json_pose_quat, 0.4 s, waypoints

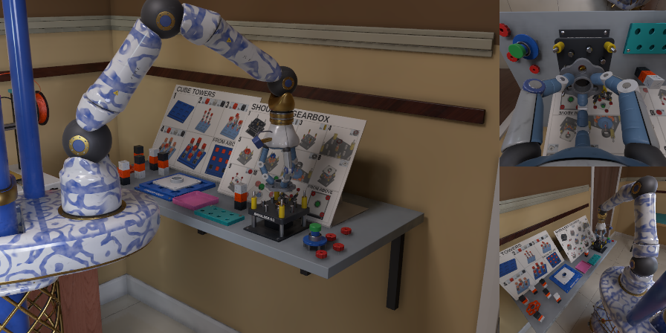R 515 -107 132, 0 -1 -100, 12 99 -1, 28, tips 0 -23 146, 19 11 146, -19 11 146. Base. Camera -137 -1352 583, 40 87 -28, 91 -41 0
{"arm": {"position": [0.515, -0.107, 0.132], "rotation": [0.001, 0.060, 0.998, -0.004], "gripper": 0.028, "thumb": [0.000, -0.023, 0.146], "index": [0.019, 0.011, 0.146], "middle": [-0.019, 0.011, 0.146]}, "base": [0.000, 0.000, 0.000]}

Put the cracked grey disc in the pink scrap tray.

{"arm": {"position": [0.515, -0.106, 0.153], "rotation": [0.000, 0.059, 0.998, -0.004], "gripper": 0.014, "thumb": [0.000, -0.013, 0.142], "index": [0.006, 0.004, 0.140], "middle": [-0.006, 0.003, 0.140]}}
